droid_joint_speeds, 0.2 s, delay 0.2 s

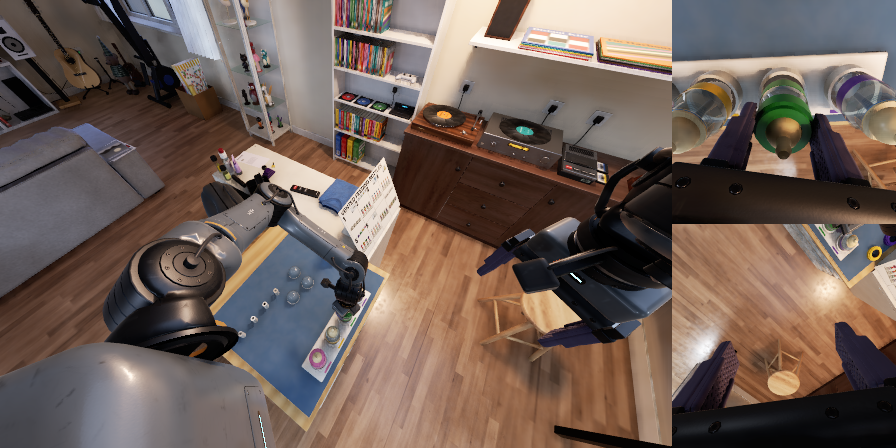R joints 150 -7 -130 86 -43 63 -172, 461 47 1424, 0 0 -100, 0 100 0, 94. L joints 41 52 -82 106 -63 -36 62, 320 255 890, 0 0 -100, 94 33 1, 52. Torso joints 773. Base. Camera 191 66 1736, 25 53 -81, 91 -42 0

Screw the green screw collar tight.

[0.00, 0.00, 0.00, 0.00, 0.00, 0.00, 0.00, 0.00, 0.15, 0.01, -0.22, 0.01, 0.10, 0.06, -1.71, 0.54, 0.000, 0.000, 0.000, 0.00]
